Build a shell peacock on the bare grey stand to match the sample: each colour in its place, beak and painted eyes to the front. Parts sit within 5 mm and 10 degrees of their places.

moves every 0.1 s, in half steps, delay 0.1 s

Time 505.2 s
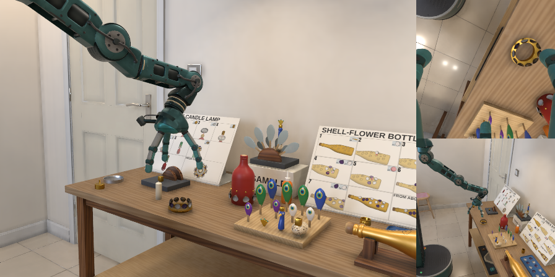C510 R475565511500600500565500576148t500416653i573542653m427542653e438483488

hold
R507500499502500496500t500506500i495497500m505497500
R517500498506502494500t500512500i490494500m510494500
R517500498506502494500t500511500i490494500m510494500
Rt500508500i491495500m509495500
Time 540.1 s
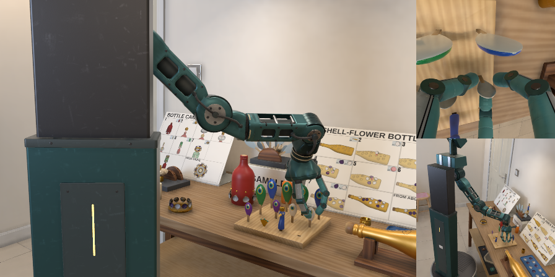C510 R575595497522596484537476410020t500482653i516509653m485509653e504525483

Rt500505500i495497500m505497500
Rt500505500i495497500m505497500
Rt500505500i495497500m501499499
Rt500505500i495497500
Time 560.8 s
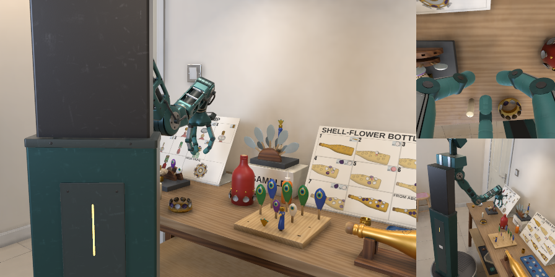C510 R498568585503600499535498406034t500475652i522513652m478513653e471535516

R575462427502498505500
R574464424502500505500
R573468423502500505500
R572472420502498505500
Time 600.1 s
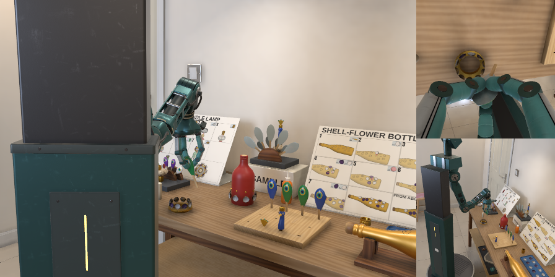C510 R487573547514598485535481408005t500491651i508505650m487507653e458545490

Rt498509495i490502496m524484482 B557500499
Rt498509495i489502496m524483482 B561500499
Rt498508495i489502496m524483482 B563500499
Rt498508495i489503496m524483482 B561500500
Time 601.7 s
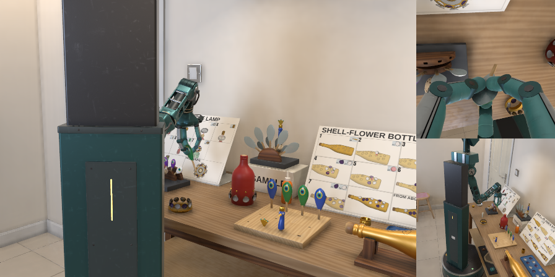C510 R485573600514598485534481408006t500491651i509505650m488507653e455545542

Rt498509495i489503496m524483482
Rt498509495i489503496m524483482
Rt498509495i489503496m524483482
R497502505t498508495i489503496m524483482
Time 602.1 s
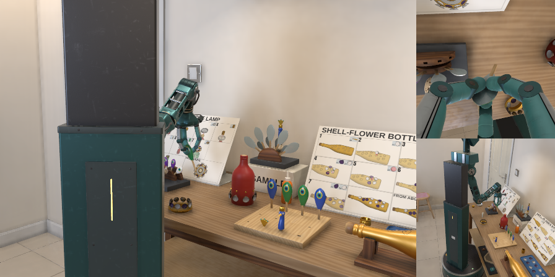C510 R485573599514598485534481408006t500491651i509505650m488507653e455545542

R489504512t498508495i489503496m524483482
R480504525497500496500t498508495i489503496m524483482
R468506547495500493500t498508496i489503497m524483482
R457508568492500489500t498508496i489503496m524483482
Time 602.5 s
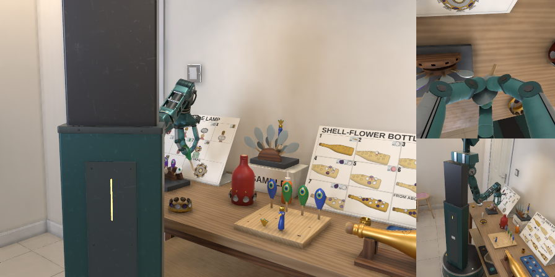C510 R481574605516597483534478408006t500491650i509505650m488507653e454544545

R447508583488502484500t498508496i489503496m524483482
R438506587484502480500t498509496i489503496m524483482
R430504585483500477500t498509496i489503496m524483482
R423502577484500478500t498509495i489503496m524483482
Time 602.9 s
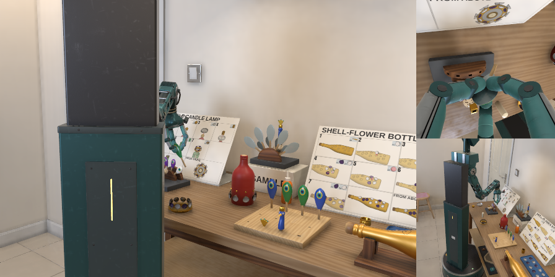C510 R468575623530591471529462412006t500491651i509505650m488507653e448537563

R415506566484502478500t498508495i489503496m524483482
R414514556484502478500t498508495i489503496m524483482
R417522542487500482500t498508496i489503496m524483482
R432528525491500486500t498508496i489503496m524483482
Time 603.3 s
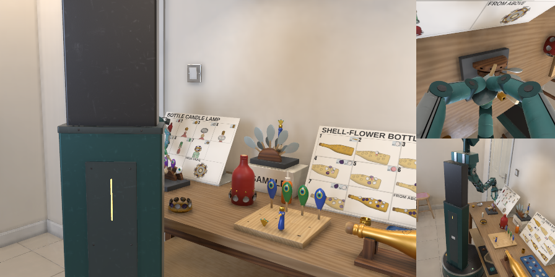C510 R450578636543581459520447417006t500491651i509505650m488507653e436524579

R458534507494500490500t498508496i489503496m524483482
R483532493497500494500t498508496i489503496m524483482
R500524487t498508496i489503496m524483482
R508516489t498508496i489503496m524483482
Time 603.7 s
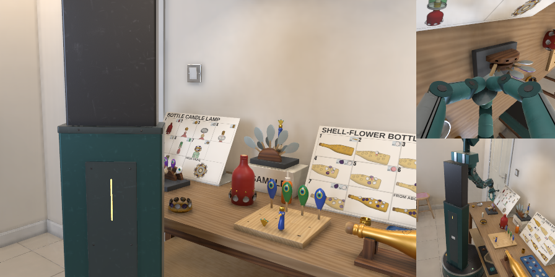C510 R445584636548576457517444419006t500491651i509505650m488507653e432521582

Rt498508496i489503496m524483482
Rt498508496i489503496m524483482
R500502500t498508496i489503496m524483482
Rt498508496i489503496m524483482
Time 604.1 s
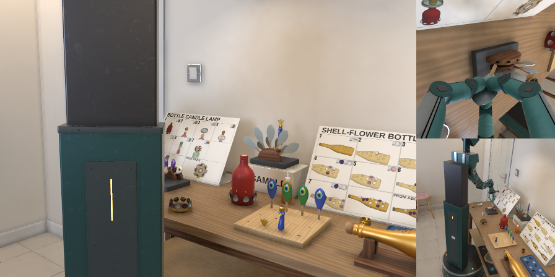C510 R446585635547577457517444419006t500491651i509505650m488507653e432522581

R503502499t498508496i489503496m524483482
R507502499497504501500t498508496i489503496m524483482
R510504498495506502500t498508496i489503496m524483482
R511504501496506503500t498508496i489503496m524483482
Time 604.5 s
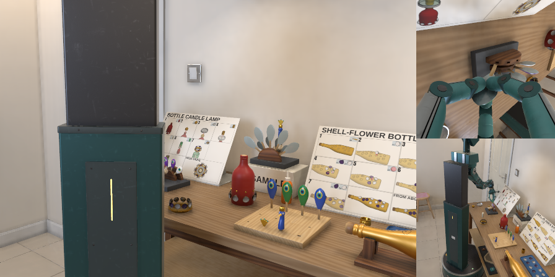C510 R447586635546576454516442420006t500491651i509505650m488507653e433520583

R510504498t498508496i489503496m524483482
R507504495500502500500t498508496i489503496m524483482
R506506492t498508495i489503496m524483482
R508506493t498508495i489503496m524483482
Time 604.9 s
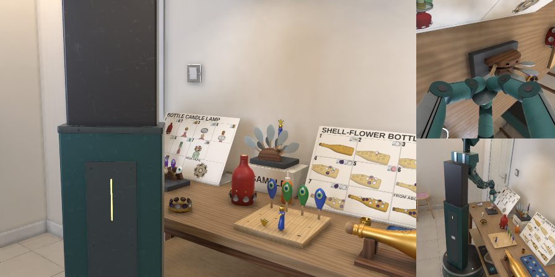C510 R449587634544576453514442420006t500491651i509505650m488507653e434520583

R508506493t498508496i489503496m524483482
R507506495t498508496i489503496m524483482
R507506495t498508496i489503496m524483482
R508506493t498508496i489503496m524483482
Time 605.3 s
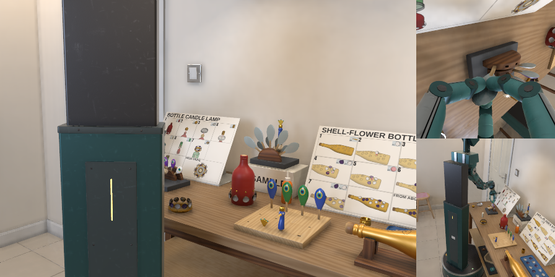C510 R450588633544576453514442420006t500491651i509505650m488507653e435522581

R506508492t498508496i489503496m524483482
R506506494t498508496i489503496m524483482
R505504496t498508496i489503496m524483482
Rt498508496i489503496m524483482
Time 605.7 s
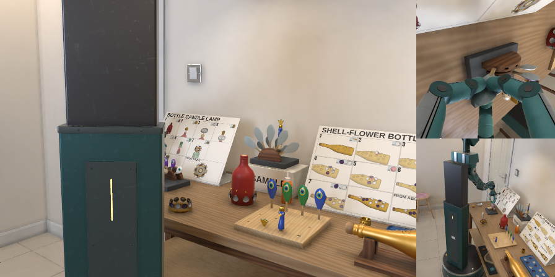C510 R451589632544576453515442420006t500491651i508505650m488507653e436523580

Rt498508496i489503496m524483482
Rt498508496i489503496m524483482
R500500500500500500500t498508496i489503496m524483482
Rt498508496i489503497m524483482
Rt498508496i489503496m524483482
R501500498t498508496i489503496m524483482
Rt498508496i489503496m524483482
Rt499505498i495501498m514490491
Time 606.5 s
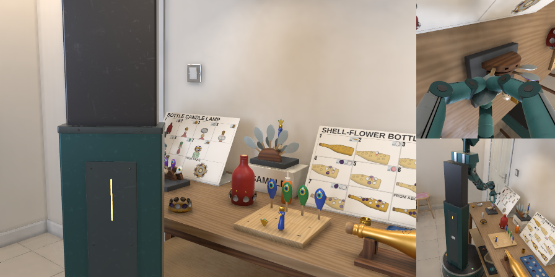C510 R451589632545576453515442420006t500491651i509505650m488507653e436523580

Rt500501500i499500500m502499500
Rt500499500i501500500m499500500
Rt500498499i502501500
Rt500497500i503502500m500500499
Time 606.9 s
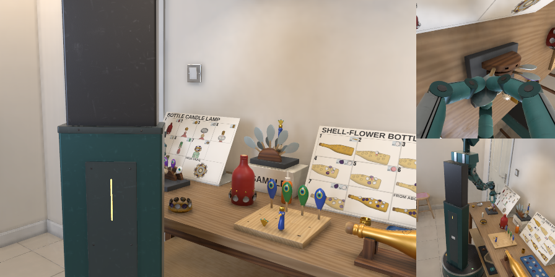C510 R451589632544576453514442420009t500490651i509505650m485509654e436523580

Rt500497500m499501499
Rt500490501i509505501m494504499
Rt500489501i510506502m493504499
Rm495503500
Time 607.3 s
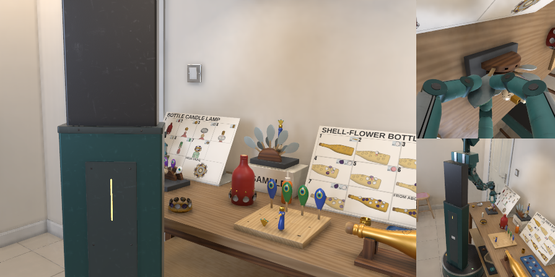C510 R452589632545576453514442420024t500480651i517510651m481511653e436524580

Rt500496501m498501500
R499496502t500498501
R498486504
R499472502
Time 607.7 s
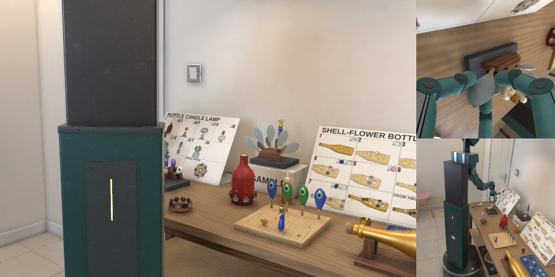C510 R451588632544576453514442420032t500476652i521512652m479512653e436523580

R503456495
R517446477
R537442452501500503500
R554444433503498504500t500495500i505503501m496502500
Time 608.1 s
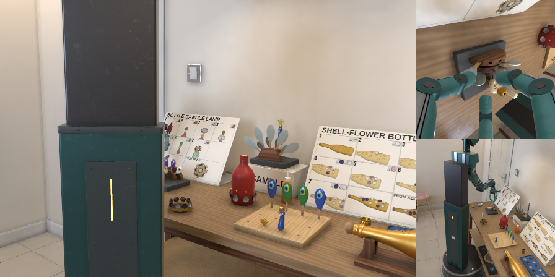C510 R455577627544577454515443419032t500476653i521512652m479512653e438530574

R565452424t500494500m495503500
R572460420501498503500
R574466421503498504500i502501500
R578470426506498501500
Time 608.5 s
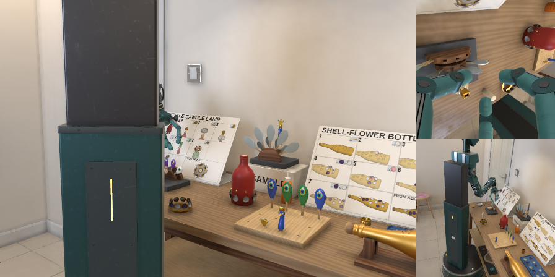C510 R469567610542580458519447417043t500470653i525515653m474515653e445539560

R587474435513498498500
R593476441515498497500
R595476442514498496500
R594476443512498495500
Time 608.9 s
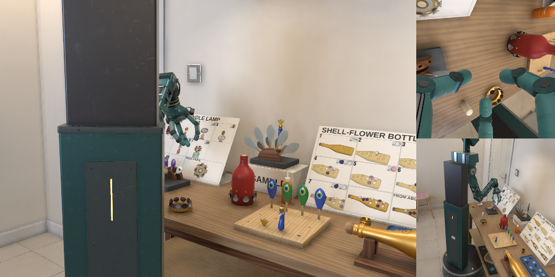C510 R489562597544584468520456412044t500470653i526515653m474515653e451544548

R592480442512498495500
R589482439510500494500
R590482437506500494500
R589486434504500493500
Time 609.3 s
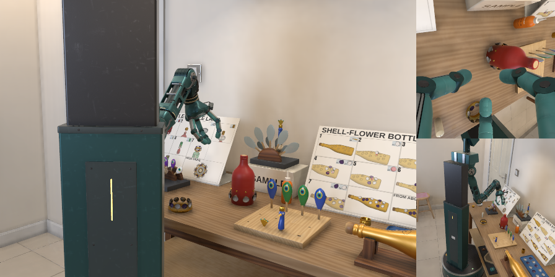C510 R509558583547585475519463409044t500470653i526515653m474515653e457545540

R589488434503500495500
R588490433503502495500
R586490432
R584494431500500496500
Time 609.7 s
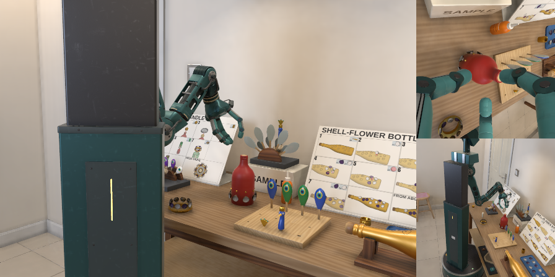C510 R528555568550584477517464408044t500470653i526515653m474515653e464545535

R585498430499500497500
R584500427
R581504425497500501500
R579508424495500502500
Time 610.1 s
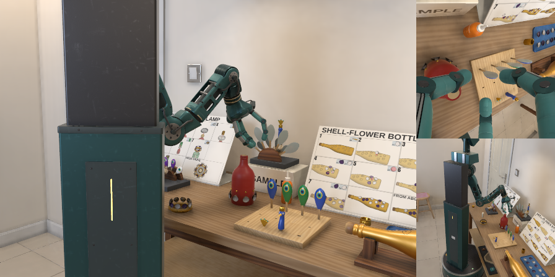C510 R547556552550583477517464408044t500470653i526515653m474515653e473543531

R577512423494500503500
R575516422494498506500
R574522421494496511500
R569528421494494515500
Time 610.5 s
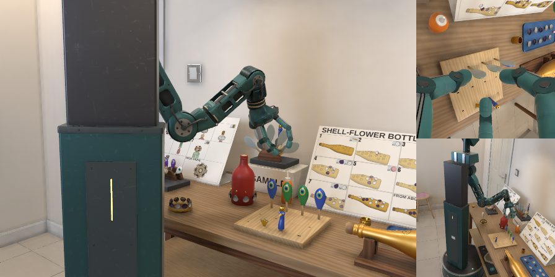C510 R563559535546585474521461410044t500470653i526515653m474515653e485538525

R565536421496492520500
R561540428496492520500
R560538439499494515500
R556538450500496509500
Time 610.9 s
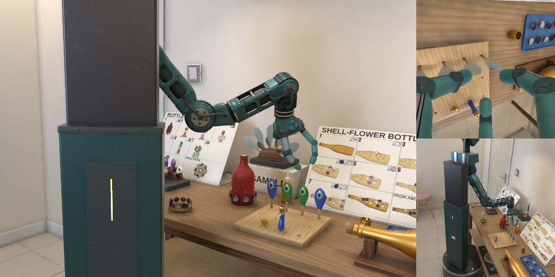C510 R577568519535590474531463413044t500470653i526515653m474515653e499528519

R556542459502496505500
R547540471
R526532485
R510522494
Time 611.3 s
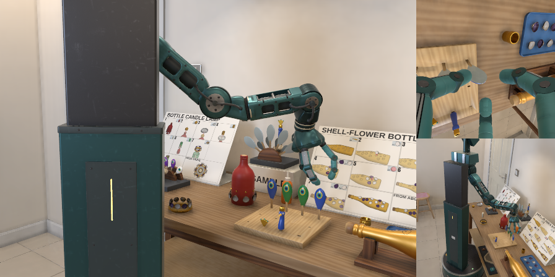C510 R586576512532591476534465413044t500470653i526515653m474515653e507520515

R503512499
hold
hold
hold
hold
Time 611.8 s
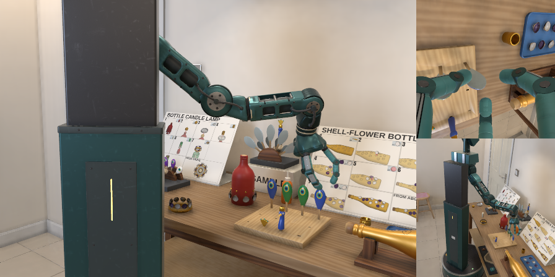C510 R587578512533591475534464413044t500470653i526515653m474515653e508519515

R499508502
R497518501
R497534501
R497544501
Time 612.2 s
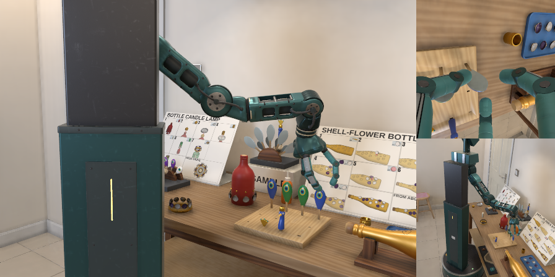C510 R586581512533591475534464413044t500470653i526515653m474515653e507520515

R499538502
R499524502
R499512502
hold
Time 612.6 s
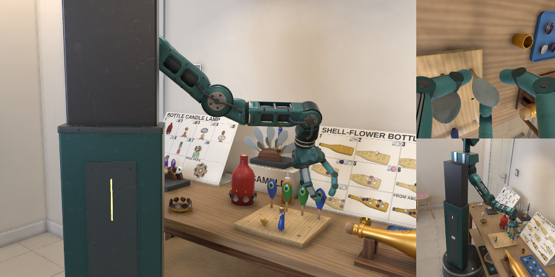C510 R586588512533591475534464413044t500470653i526515653m474515653e508519515

hold
Rt500503500i497498500m503498500
Rt500505500i495497500m505497500
Rt500505500
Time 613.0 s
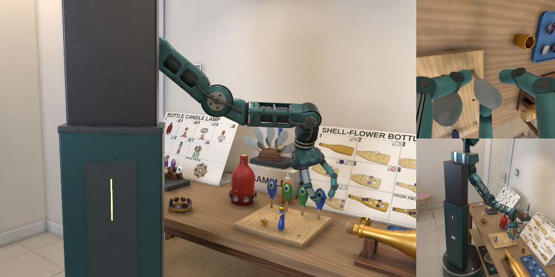C510 R586588512533591475534464413038t500473653i524514653m476514653e508519515

Rt500505500i495497500m505497500
Rt500505500i495497500m505497500
Rt500505500i495497500m505497500
Rt500505500i495497500m505497500
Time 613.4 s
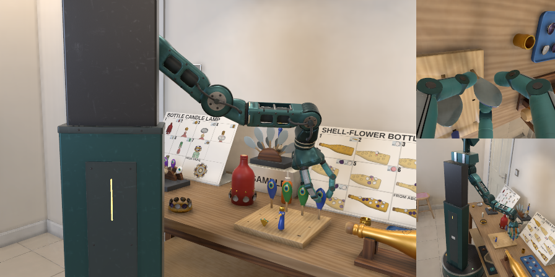C510 R586588512533591475534464413025t500479653i518510653m482510653e508519515

Rt500505500i495497500m505497500
Rt500505500i495497500m505497500
Rt500505500i495497500m505497500
Rt500505500i495497500
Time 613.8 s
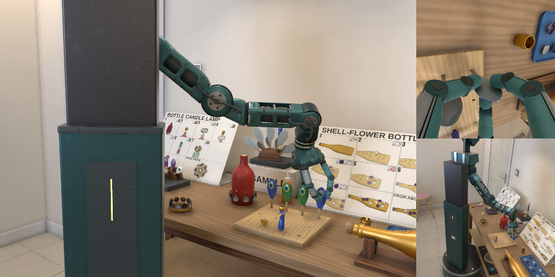C510 R586588512533591475534464413013t500485653i513507653m487508653e508519515

Rt500501500i498499499m503498499
Rt500505497i491495495m510494494
Rt500511494i485491490m518490489
Rt500514492i481489487m521488486
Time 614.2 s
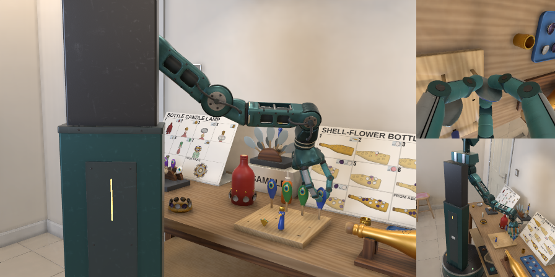C510 R586588512533591475534464413008t500488652i510506652m488507653e508519515

Ri483490488m521488486
Ri485492490
Rt500509495m521488487
Ri485493491
Ri485493491
Ri485493491
R500492500i485493490m521488486
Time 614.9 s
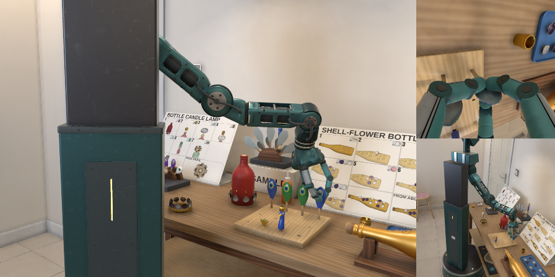C510 R586588512533591475534464413005t500491650i508504651m487507653e508519515

R500482500i485494490
R498462499i485494491
R496438500i485494491
R486422501t499508496i485495492
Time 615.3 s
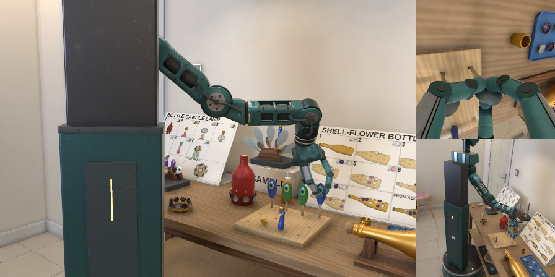C510 R586582512533591476534464413005t500491650i507504651m487507653e507521515

R472414506t499508496i485495492
R468418508498504495500t499508496i485496492m522487486
R476430512499506486500t499508496i485496492
R480436521500508479500t499508496i485496492
